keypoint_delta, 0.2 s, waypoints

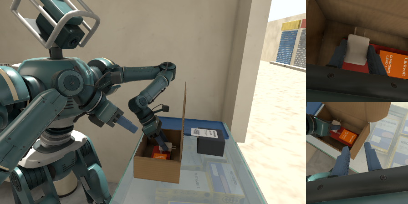R -60 236 515, 64 67 38, 51 0 -86, 30. L 64 412 720, 57 82 -9, -16 0 -99, 39. Base. Camera 466, 1 30 95, 100 -3 0

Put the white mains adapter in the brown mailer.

R500500500 L500508500502500511498500489 B500500500
